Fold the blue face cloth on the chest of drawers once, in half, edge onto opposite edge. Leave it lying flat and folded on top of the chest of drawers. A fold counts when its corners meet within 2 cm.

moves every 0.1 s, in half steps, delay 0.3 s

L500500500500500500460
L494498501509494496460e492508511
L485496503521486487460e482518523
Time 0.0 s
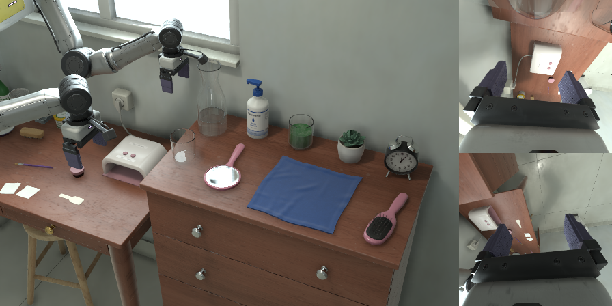C539 R401749554500600500454500411094e321710539 L450773676500600500454500411094e374755683

L476496508533478477460e471528535
L468494510542472471460e463530538
L464494510545470466467e460528539
L464492508544470459500e457524533
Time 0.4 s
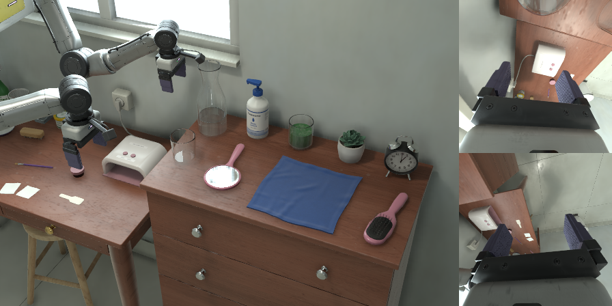C539 R401749554500600500454500411094e321710539 L448772676506599510460512409077e372757685

L466490508539472454500
L466490506533474451500
L469492502524476445500
L471492501515476442500
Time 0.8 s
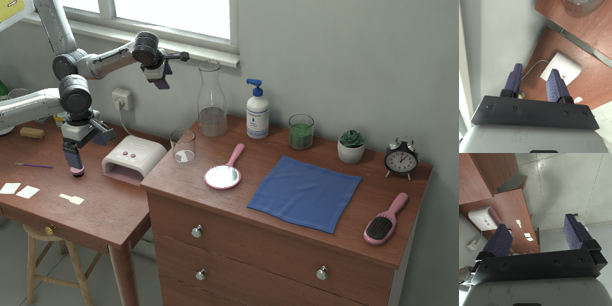C539 R401749554500600500454500411094e321710539 L441771678526586544489548413041e364762693

L478494500501476441500
L484498497484476442500
L491500496476480451500
L494502497476486465500e480504511
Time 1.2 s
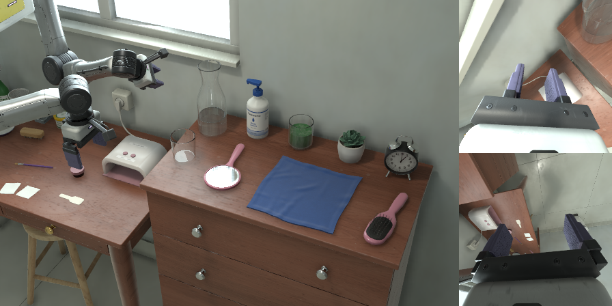C539 R401749554500600500454500411094e321710539 L434769679546564562526557422040e353766697

L500502498483492481500
L502502500493496493500
hold
hold
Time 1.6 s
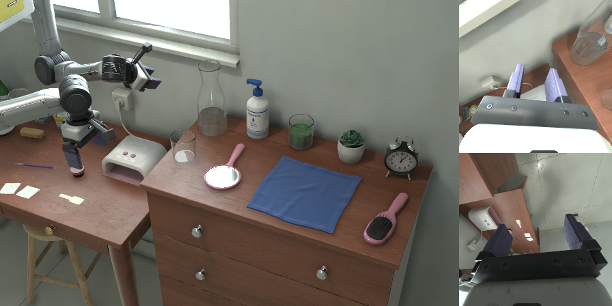C539 R401749554500600500454500411094e321710539 L432769678557557560551533420040e346767699

L500500500
R500496500 L500494500
R500484500e500484500 L500484500e500484500
R500468500e500468500 L500468500e500466502
R500454500e500454500 L500456498e500454500
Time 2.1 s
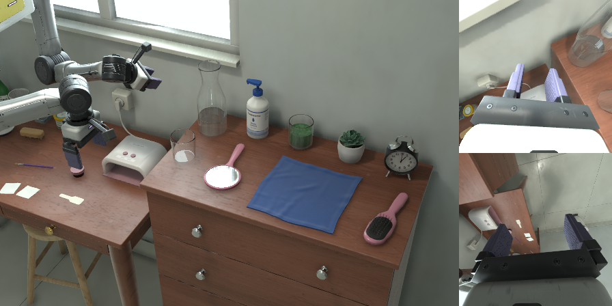C539 R401749554500600500454500411094e321710539 L432769678557557559552531420040e345767700

R500446500e500452498 L500446500e502454498
R500446500e502452498 L500446500e502456498
R502452500e502454500 L502452500e502458498
R500460500e500458500 L500458500e500458500
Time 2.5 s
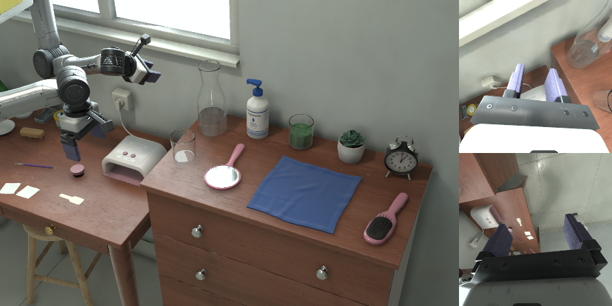C539 R401742554500600500454500411094e321704538 L432762678557557559552531420040e346762700

R500458500e500458500 L500458500e500458500
R500458500e500458500 L500458500e500458500
R500460500e500458500 L500460500e500458500
R500462500e500460500 L500460500e498458500
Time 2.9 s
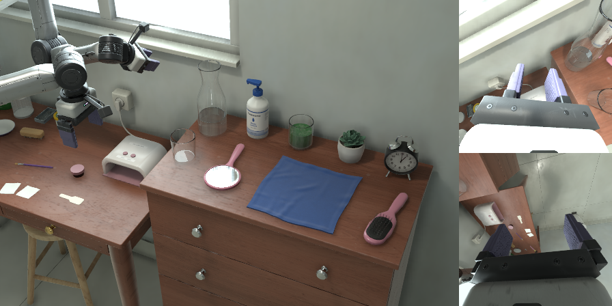C539 R401731554500600500454500411094e321695538 L432751678557557559552531420040e346752699

R500468500e500464502 L500468500e498458502
R500482500e500474502 L500482500e497470504
hold
hold
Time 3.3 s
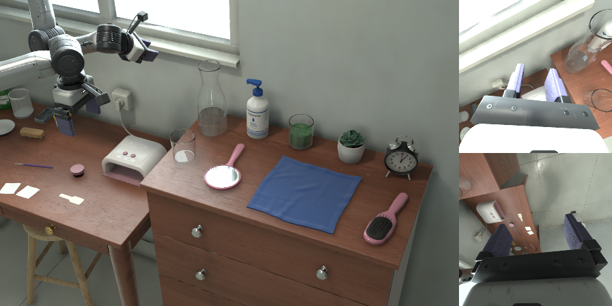C539 R401723554500600500454500411094e321686538 L432743678557557559552531420040e346744699

hold
hold
hold
R500498500 Le508502510
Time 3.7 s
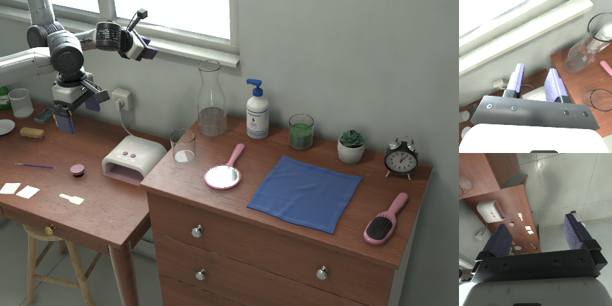C539 R401722554500600500454500411094e321683539 L432742678557557559552531420040e346740700

Le524504525
Le534504535
Le528504527
hold
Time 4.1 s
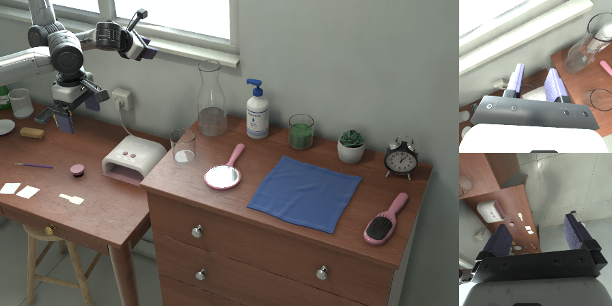C539 R401722554500600500454500411094e321683538 L432741678557557559552531420040e346740700

hold
hold
hold
B504500500
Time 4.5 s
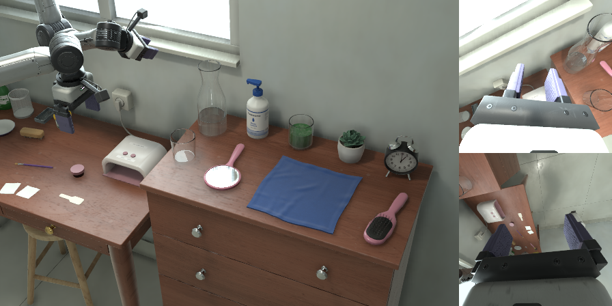C539 R401722554500600500454500411094e321683538 L432741678557557559552531420040e351741706

B510500499
B517500499
B524500499
B530500498
B536501498
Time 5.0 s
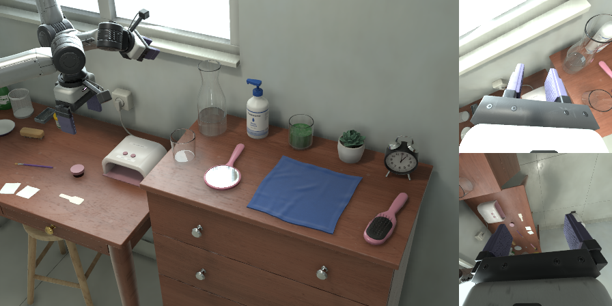C539 R403722552500600500454500411094e322683538 L435741677557557559552531420040e353741705

B542501497
B547500497
B552500497
B556501497
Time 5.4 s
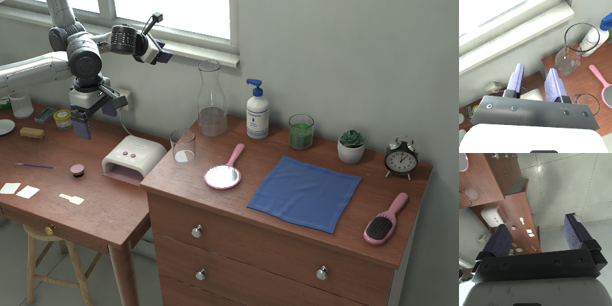C539 R414722546500600500453500412094e332683532 L446741670558557559552531420040e364741699

B560502496
B564502496
B568501496
B570501496
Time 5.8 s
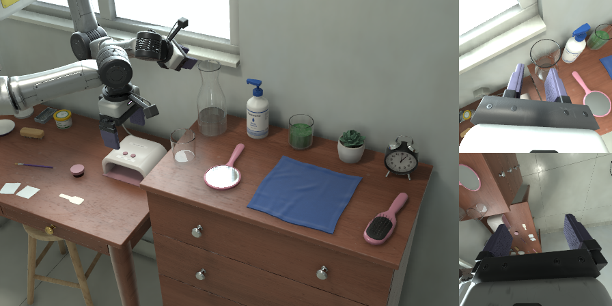C539 R433722535500600500453500412094e350683522 L467741659558557558551531420040e383741689

B572502495
B574503495
B576503495
B576503496
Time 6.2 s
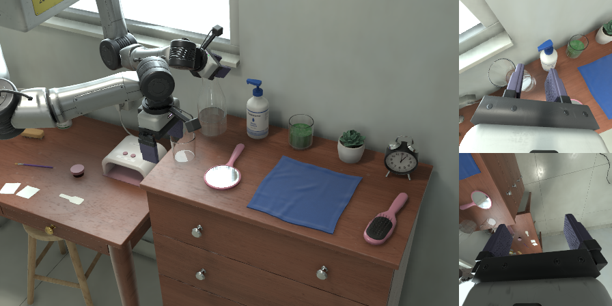C539 R457721520500600500451500413094e374683509 L492741644559557558550531419040e408741675

B576504496
B575504496
B573503495
B571503495
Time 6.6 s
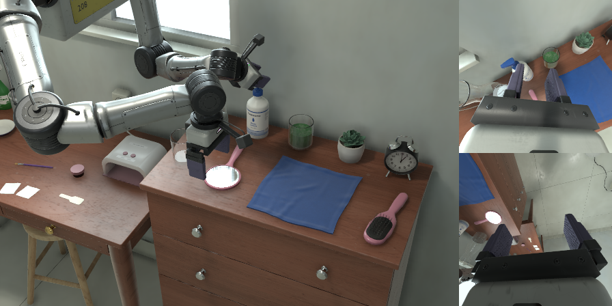C539 R484721505500600500450500413094e400683495 L521741628560557557549531418040e437741660

B569504495
B567505496
B563504497
B559504497
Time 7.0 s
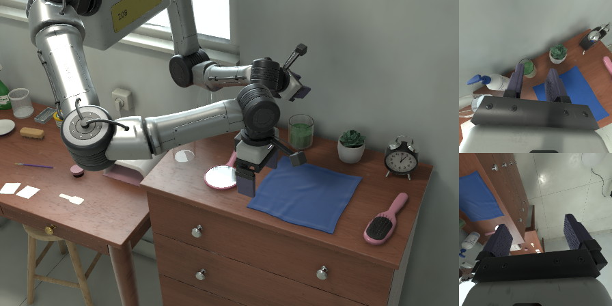C539 R509722489500600500449500414094e426682480 L548741612560557556548531418040e465741645

B555504496
B550503496
B545503497
B539504498
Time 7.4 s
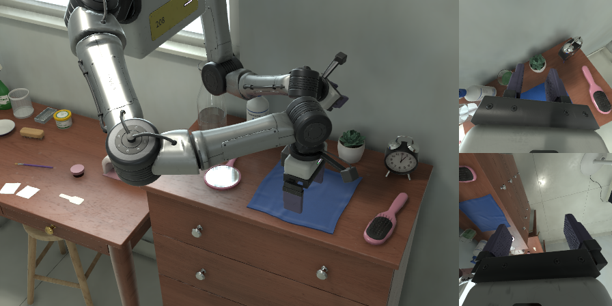C539 R532721477500600500448500414094e448682468 L571741599561557555547531417040e489741633

B533503498
B527502499
B521501499
B515501499
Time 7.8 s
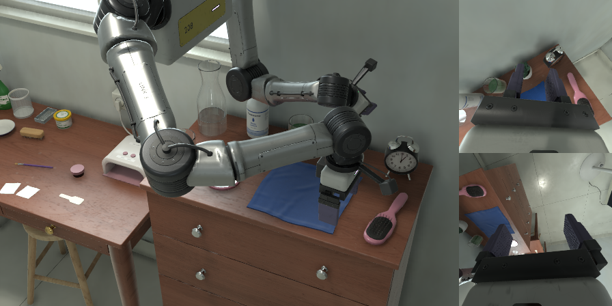C539 R547721468500600500448500415094e465682459 L588741589561557555546531417040e507741624

B508501499
hold
hold
hold
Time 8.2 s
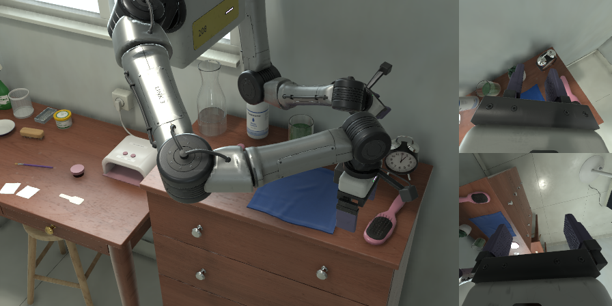C539 R554721463500600500447500415094e472683455 L595741585562557555546531417040e516741619

hold
R511502516500518500460 L498522502483502493500
R522508535500540500460 L495546505464504485500
R528526560500558500460 L492570513450504485500
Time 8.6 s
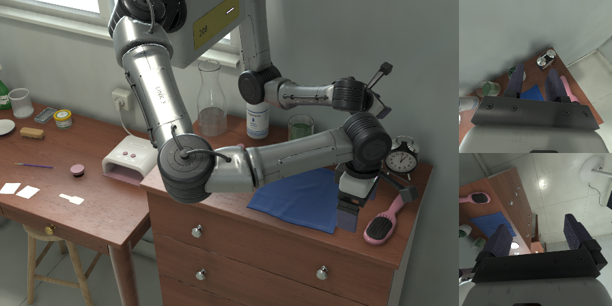C539 R554721463500600500447500415094e473682455 L595741585562557555546531417040e516741619

R527542574500568500460 L492580513443502492500
R522562589500570500460 L488584512443498502500
R517576597500568500467 L488582512447496511500e463502538
R511586598500562500500 L488576512456494518500e477500526
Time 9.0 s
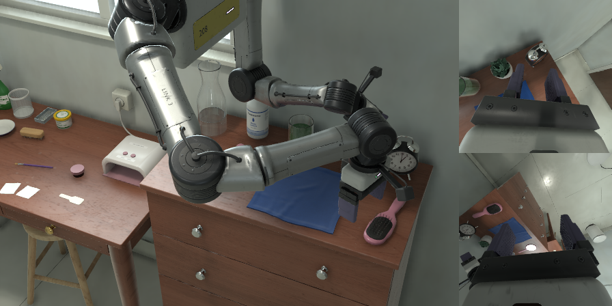C539 R558725472500600500423500436077e477685457 L594752586568564537546503411040e509742625

R507590597500556500500 L489568514465490524500e488500510
R502594592500552500500 L490562510472486529500e497498495
R496598591500548498500e503570564 L490558510476484532500
R494598588500544498500e500568567 L490552508480482533500
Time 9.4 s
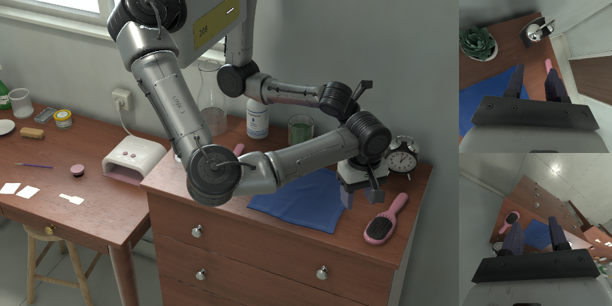C539 R562741492500600500402500478041e483698467 L592769589560579515550477417040e501743632

R492598588500540500500e500562567 L488548510481480535500
R490598586500538500500e500558569 L490544508485478536500
R490600586500536500500 L492542509488476534500
R487602583500534500500 L490542508490474535500
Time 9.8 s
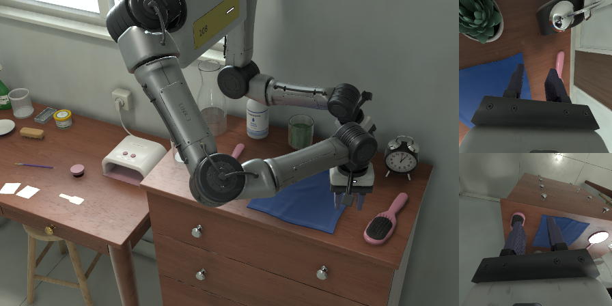C539 R561762511500600500401500512040e485712480 L589781591539592506566477428040e501742630

R488598579498532498500 L492538509492474535500
R488580565498526498500 L495528507493478529500
R491558547500518500500 L495518503496484522500
R496530524500510500500 L496510501498492512500
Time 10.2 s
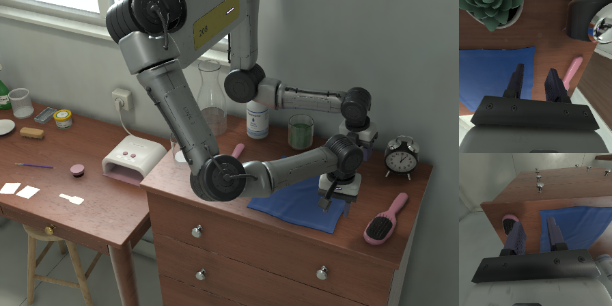C539 R559783529499600500407499538040e485723495 L587790593513599502582490443040e505742624

hold
hold
hold
R509524506 L506526501500498498500
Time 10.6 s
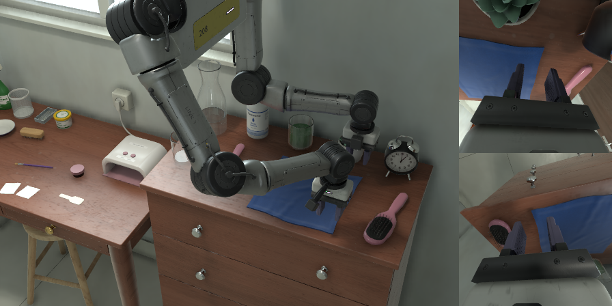C539 R557794537500600500412500548040e485728505 L586793594500600500588500452040e510741621

R516550513500498500500e528494523 L508552503
R519564518e535494533 L507566505500498500500
R516564513500498500500 L508564501500498500500
R511556508 L504556501
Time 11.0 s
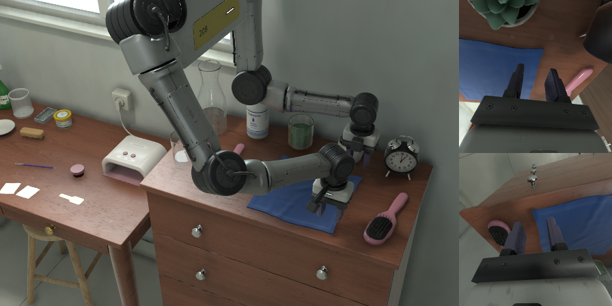C539 R558797538500600500412500548040e485728506 L587797594500600500588500452040e510741621

R505544505 L504542501
R502530500 L502530500
R500518500 L500520500
R500508500
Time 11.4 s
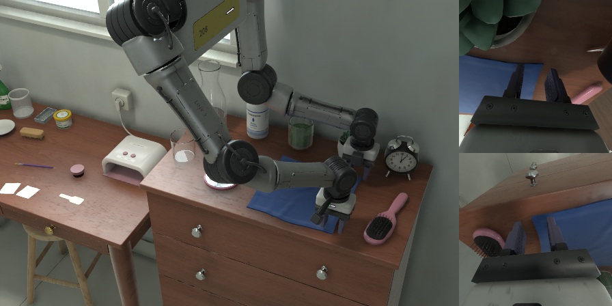C539 R561810541499600500412500547040e492727514 L588810595500600500588500453040e514741621

L500502500
hold
hold
R500502500 L500502500
